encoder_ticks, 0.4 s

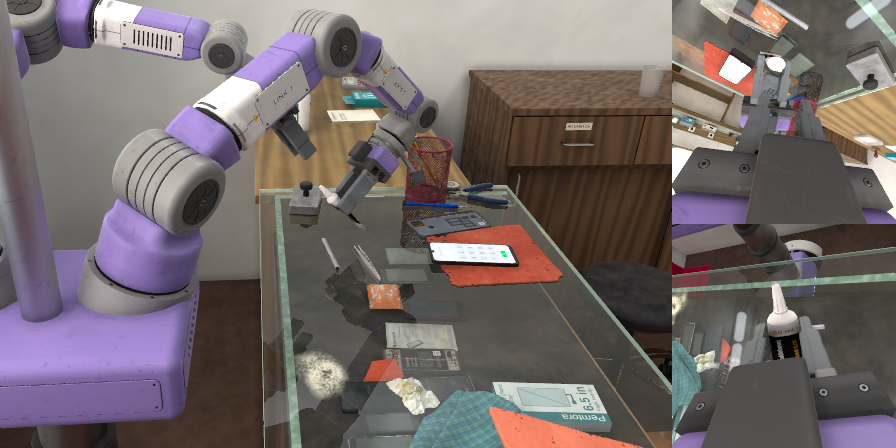R joints 36 44 -21 72 9 98 -152, 305 -441 93, -37 64 -68, 93 27 -26, 34. L joints -27 67 54 85 -70 46 -144, 314 -367 200, 10 -57 -82, 91 38 -16, 32. Torso joints 323. Camera -813 -292 627, 88 -11 -45, -11 -99 3
2455,2549,1813,2862,2150,3162,319,34,1743,2812,2665,3015,1256,2575,414,32,323

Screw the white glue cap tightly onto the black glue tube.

2381,2409,1702,3124,2131,2921,574,32,1767,2788,2699,3036,1266,2604,411,32,323
